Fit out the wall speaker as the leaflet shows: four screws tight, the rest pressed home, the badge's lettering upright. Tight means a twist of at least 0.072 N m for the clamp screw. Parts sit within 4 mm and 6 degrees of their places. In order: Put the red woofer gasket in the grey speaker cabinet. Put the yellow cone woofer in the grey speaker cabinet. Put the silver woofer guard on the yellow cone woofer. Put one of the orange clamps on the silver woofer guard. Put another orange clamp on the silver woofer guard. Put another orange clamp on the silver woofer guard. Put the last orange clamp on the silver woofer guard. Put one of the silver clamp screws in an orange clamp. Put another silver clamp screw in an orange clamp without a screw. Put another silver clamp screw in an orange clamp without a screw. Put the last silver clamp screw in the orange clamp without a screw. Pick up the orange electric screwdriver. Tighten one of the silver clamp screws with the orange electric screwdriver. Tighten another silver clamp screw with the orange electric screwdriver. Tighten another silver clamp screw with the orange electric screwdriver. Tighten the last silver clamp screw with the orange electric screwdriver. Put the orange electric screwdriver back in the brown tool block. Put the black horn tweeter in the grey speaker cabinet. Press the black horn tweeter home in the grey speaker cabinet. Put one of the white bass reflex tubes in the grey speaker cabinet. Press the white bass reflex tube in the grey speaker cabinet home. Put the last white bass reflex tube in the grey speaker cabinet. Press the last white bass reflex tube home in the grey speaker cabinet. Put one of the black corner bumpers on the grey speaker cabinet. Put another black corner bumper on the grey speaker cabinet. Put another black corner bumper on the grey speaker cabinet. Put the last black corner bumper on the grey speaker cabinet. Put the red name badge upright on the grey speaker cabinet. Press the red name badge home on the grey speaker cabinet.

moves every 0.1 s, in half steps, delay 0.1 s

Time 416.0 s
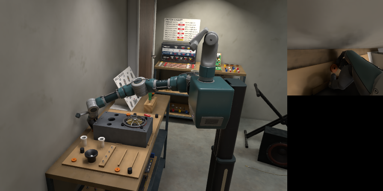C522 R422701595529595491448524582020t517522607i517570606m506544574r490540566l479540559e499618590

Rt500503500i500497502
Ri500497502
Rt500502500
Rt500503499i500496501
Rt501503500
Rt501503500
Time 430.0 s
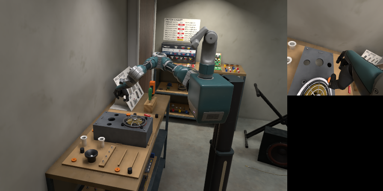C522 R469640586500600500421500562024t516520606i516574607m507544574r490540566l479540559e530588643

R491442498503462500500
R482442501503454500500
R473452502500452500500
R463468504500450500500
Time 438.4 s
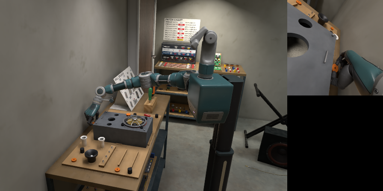C522 R421688593496600502453500412012t517528607i518564608m507545563r490542557l478542551e510617624

hold
R502490497500498500500
R502474497500494500500
R509446492500488500500
R521418486500480500500
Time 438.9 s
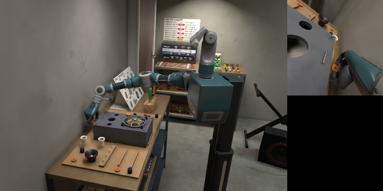C522 R421685593496600502455500411012t517528607i518564608m507545563r490542556l478542551e509617623

R540406475500472500500
R563412466500468500500e527458537
R586436453500468500500e532464543
R599464446500470500500
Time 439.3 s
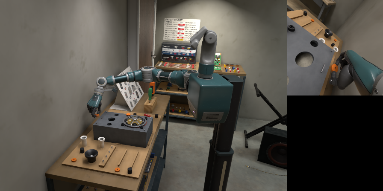C522 R429668588495600501473500404012t517528607i518564608m507545563r490542556l478542551e513609629

R607486442500472500500
R608494440498472499500
R610500441500474497500
R610502441500476497500e531496525
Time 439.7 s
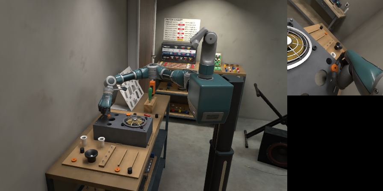C522 R450665577494600500493500400012t517528607i518564608m507545563r490542556l478542551e521606638

R601502447498478499500e524492519
R584502454498480499500e517496514
R559508467498484499500
R533516480500488497500
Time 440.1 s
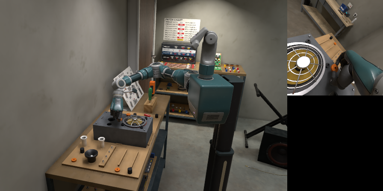C522 R468666567494600500507500400012t517528607i518564608m507545563r490542556l478542551e527605642

R515516491
hold
R502502497
hold
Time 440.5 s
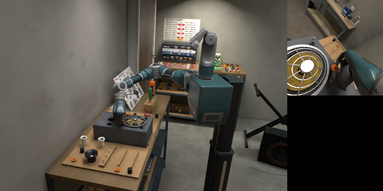C522 R471669565495600499511500401012t517528607i518564608m507545563r490542556l478542551e527606642

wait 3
R503500500
hold
hold
R501498498
hold
hold
R504504498
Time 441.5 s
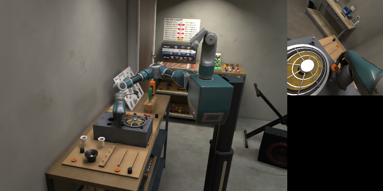C522 R471669566496600499511500401012t517528607i518564608m507545563r490542556l478542551e527606642

R504512498
R504514498
R503512500t501507496i501492497r500501500
hold
